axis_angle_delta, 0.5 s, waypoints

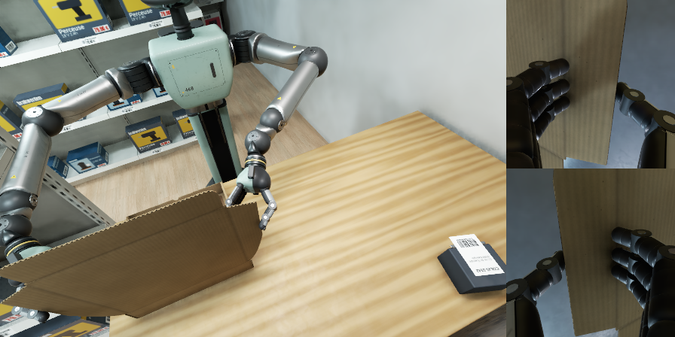R 800 -483 298, 85 46 -26, -47 88 1, 44, tips 0 -32 145, 23 30 147, 0 30 147, -23 30 147. L 796 -30 302, 86 -45 -26, 47 88 0, 45, tips 0 32 145, 23 -30 147, 0 -30 147, -23 -30 147. Base. Camera 1073 -59 805, -65 15 -74, 35 93 -12

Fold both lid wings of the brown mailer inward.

right position: 0.0 1.8 0.0; gripper: 3.6; thumb: 0.0 0.2 -0.1; index: 0.0 -0.2 0.0; middle: 0.0 -0.3 0.0; ring: 0.0 -0.4 0.0
left position: 0.0 -1.7 -0.1; rotation: 0.01 0.46 0.89 0.1; gripper: 3.3; thumb: 0.0 0.0 -0.1; index: 0.0 0.2 -0.1; middle: 0.0 0.2 -0.1; ring: 0.0 0.5 -0.1
base: 0.0 0.0 0.0
